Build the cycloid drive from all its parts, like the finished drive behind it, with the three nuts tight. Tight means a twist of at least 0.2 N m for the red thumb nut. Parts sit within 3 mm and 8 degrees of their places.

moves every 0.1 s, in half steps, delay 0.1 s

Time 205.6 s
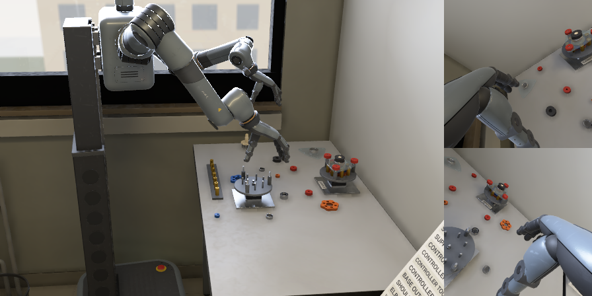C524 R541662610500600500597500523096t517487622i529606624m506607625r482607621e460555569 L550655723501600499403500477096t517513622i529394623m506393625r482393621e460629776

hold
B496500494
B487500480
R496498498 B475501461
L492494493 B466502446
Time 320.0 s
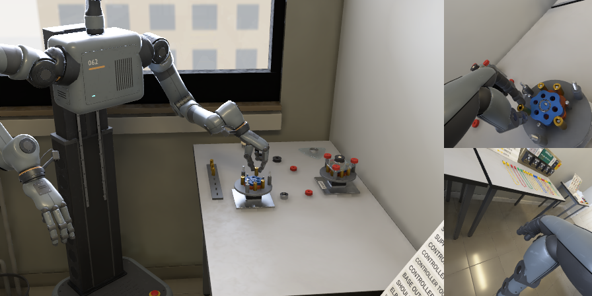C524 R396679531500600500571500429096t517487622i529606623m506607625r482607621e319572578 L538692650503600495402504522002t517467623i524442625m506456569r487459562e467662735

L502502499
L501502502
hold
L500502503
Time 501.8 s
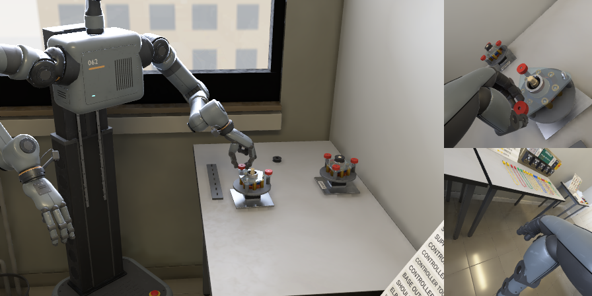C524 R396679531500600500571500429096t517487622i529606623m506607625r482607621e320572577 L525690653499600500400499495020t516472623i525434625m506436624r487459557e480652740

L500500500500550500500t503488497i499507498e512458549
L500500503498578501500m500504499
L500500503498596501500
L500500500500606500500
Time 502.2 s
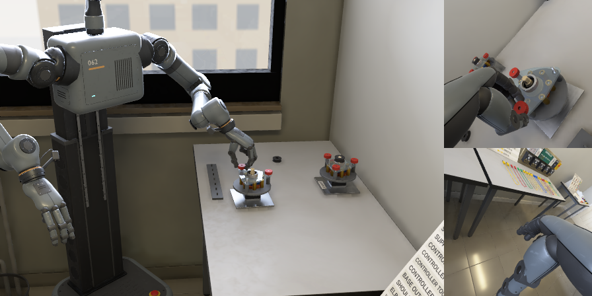C524 R396680531500600500571500429096t517487622i529606623m506607625r482607621e320572577 L525690653499600501404499528020t518472623i525434625m506436624r486457556e481644749

L500500500500608500500e546376540
L498500501498602501500
L497502500500594503500
L498500501500582503500
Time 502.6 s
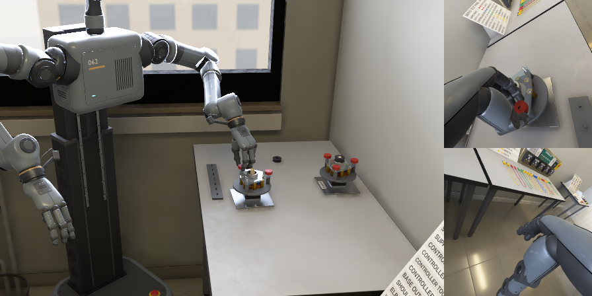C524 R396679531500600500571500429096t517487622i529606623m506607625r482607621e319572577 L525690653501600501451499587019t518471623i525434625m506436624r486457556e490619758

L502500503498570501500
L502500503498564501500
L501500502500568500500
L500500500501578502500t499489497
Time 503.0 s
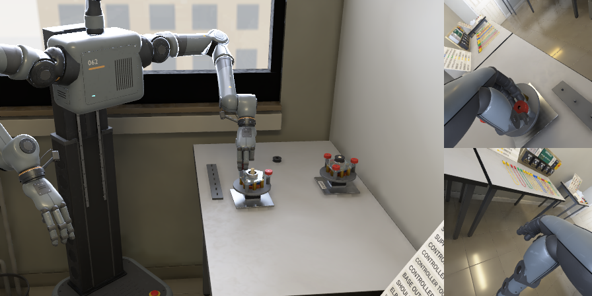C524 R396680531500600500571500429096t517487622i529606623m506607625r482607621e319572577 L525690653501600501505499600019t518471623i525434625m506436624r486457556e500603752

L500500500500588503500
L500500500500598503500
L499500498501606502500
L499500498503608500500
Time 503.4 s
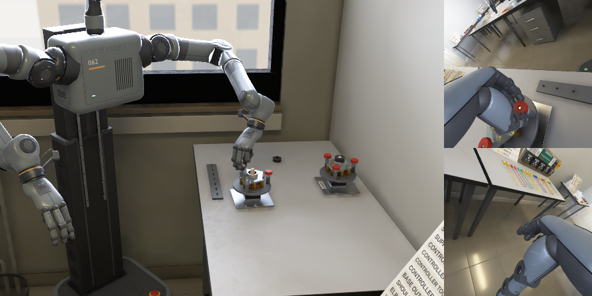C524 R396679531500600500571500429096t517487622i529606623m506607625r482607621e319572577 L525690653501600499563500578019t517470623i525434625m506436624r486457556e504612744

L499500498503608500500
L498500501500608500500e527516414
L498500501502606499500
L498498501503592500500
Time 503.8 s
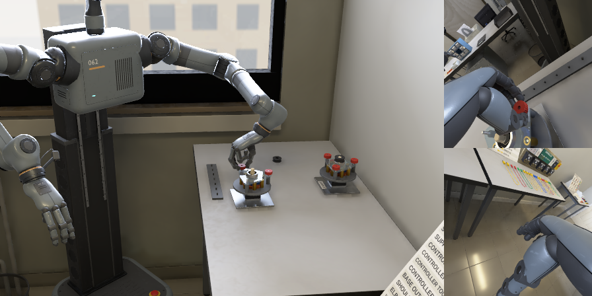C524 R396680531500600500571500429096t517487622i529606623m506607625r482607621e320572577 L525690652500600498600500510019t517471623i525434625m506436624r486457556e510620727

L498498501503572500500t500492498i500506499
L498500501502540499500t500497499i500502499m500501499
Lt500501500i500499500m500499500
L498498501502488499500m500498500
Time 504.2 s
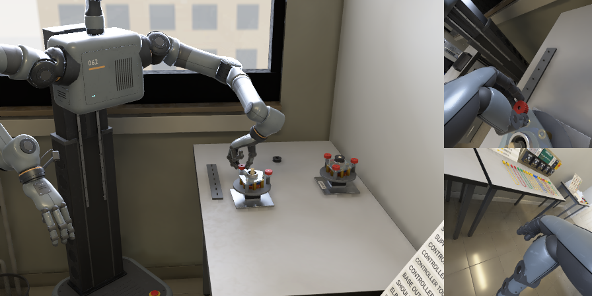C524 R396680531500600500571500429096t517487622i529606623m506607625r482607621e320572577 L525690652499600498591500459020t517471623i525434625m506436624r486457556e512622717

L500498500502468499500t500501500i500498500m500498500
L501500502502436499500t500501500i500497500m500497500e497490535
L500500503501406502500t500504500i500495500m500495500r500501501
L500500503500392500500t500505500i500497500m500495500r500501505
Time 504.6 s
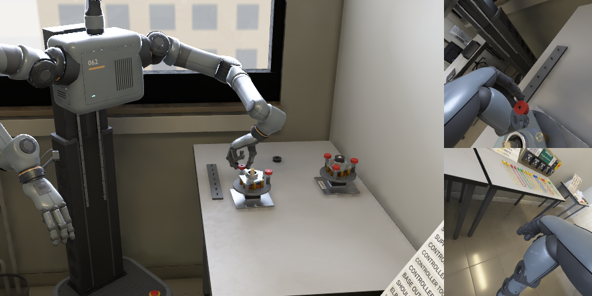C524 R396680531500600500571500429096t517487622i529606623m506607625r482607621e320572577 L525690652501600499598499482025t517474623i526431625m506433624r486457556e511621721

L500500503500388500500r500501505
L500498503498388501500r500501505e476456587
L500498503498390501500r500501505
L498500501498396501500r500501504
